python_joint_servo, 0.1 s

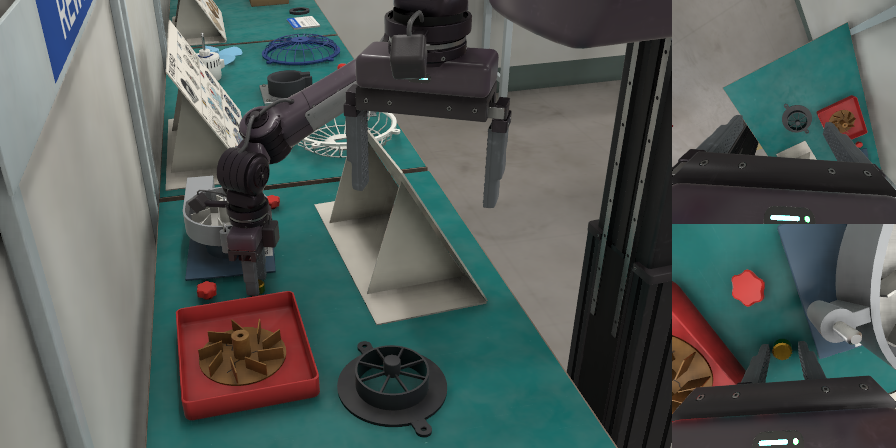R joints 11 16 -10 59 -40 -62 -112, 453 -259 799, 0 0 -100, -42 -91 0, 38. L joints 130 62 -124 136 -79 14 -145, 344 237 1208, 0 0 -100, 82 -57 0, 110. Torso joints 946. Base. Camera 562 795 1514, -20 -84 -50, -97 26 -4
right.servo_j([0.191, 0.274, -0.180, 1.035, -0.690, -1.081, -1.952])
right.gripper.move(0.038)
left.servo_j([2.272, 1.084, -2.160, 2.376, -1.379, 0.244, -2.530])
left.gripper.move(0.110)
torso.move(0.946)
base.move(0.000, 0.000, 0.000)

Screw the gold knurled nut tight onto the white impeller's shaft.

right.servo_j([0.195, 0.275, -0.190, 1.021, -0.678, -1.068, -1.957])
